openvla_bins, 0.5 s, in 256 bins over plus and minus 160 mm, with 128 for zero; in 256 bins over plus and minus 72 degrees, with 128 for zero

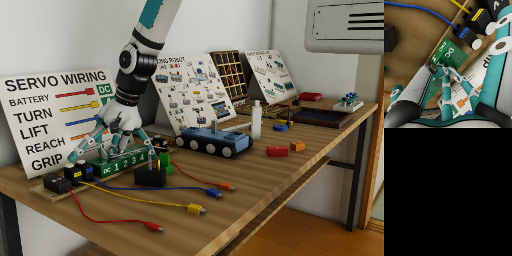R -211 65 883, -35 87 34, -56 -49 67, 5, tips 0 -3 140, 112 -36 130, 7 21 149, -7 3 143, -112 -36 130. Base. Camera 342, 0 -97 -26

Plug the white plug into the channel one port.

128 128 128 128 128 128 32 128 110 136 128 128 128 138 149 138 115 137 135 128 128 128 128 128 128
